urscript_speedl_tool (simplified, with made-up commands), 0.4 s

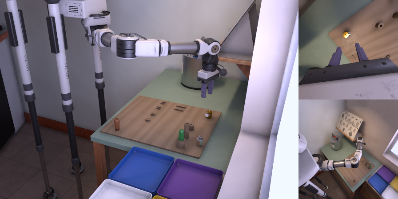R 268 608 1251, 0 100 0, -68 0 -73, 44. Base. Camera 741, 0 46 89, 100 0 0

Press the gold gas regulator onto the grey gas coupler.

speedl(in_tool([0.033, -0.010, 0.021, -0.01, 0.00, -1.52]), a=5)
rq_move(154)
set_base([0.000, 0.000, 0.000])
